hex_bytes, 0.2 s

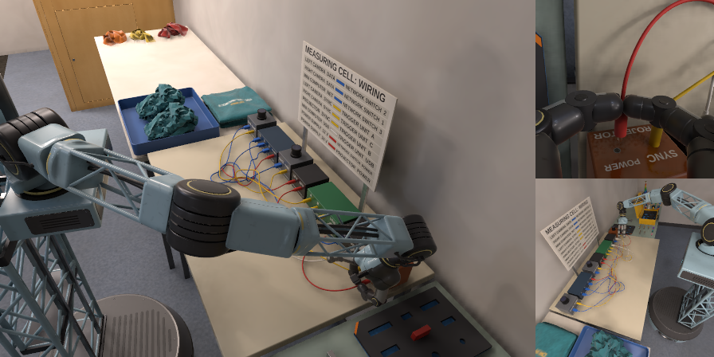R 257 870 636, -23 94 25, -44 -33 84, 0, tips 0 -13 158, 30 94 176, 0 8 160, -30 95 176. Base. Camera 909, 1 62 79, 100 -1 0

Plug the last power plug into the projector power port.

7EF7F57F8800800800FFF80080080080080F7F88008008008008107F7800800800
